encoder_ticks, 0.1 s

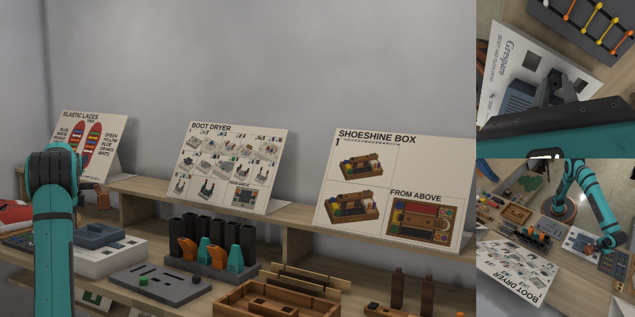R joints -29 21 82 0 76 95, 766 390 867, 0 0 -100, 92 40 0, 24. Camera -791 -626 1461, 95 25 -19, 26 -97 0
1719,2290,2982,2050,2916,3130,24

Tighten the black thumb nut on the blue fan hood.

1720,2289,2982,2050,2917,3138,36
